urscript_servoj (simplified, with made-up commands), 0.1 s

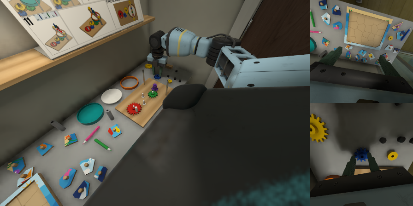R joints 96 69 -69 74 82 -85 -102, 515 -564 791, 0 0 -100, -97 -26 0, 35. L joints 117 46 -61 105 94 -115 60, 490 249 1004, 0 0 -100, 0 100 0, 110. Torso joints 351. Base. Head -55 52. Camera 177 -62 1245, 36 -51 -78, -82 -58 0
right: servoj([1.6683, 1.2068, -1.2011, 1.2881, 1.4399, -1.4868, -1.7758])
right: rq_move(175)
left: servoj([2.0391, 0.8018, -1.0732, 1.8394, 1.6426, -2.0127, 1.0412])
left: rq_move(0)
set_torso([0.351])
set_base([0.000, 0.000, 0.0000])
set_head([-0.9532, 0.9022])

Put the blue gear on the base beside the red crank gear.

right: servoj([1.6541, 1.2005, -1.2046, 1.2824, 1.4347, -1.4728, -1.7800])
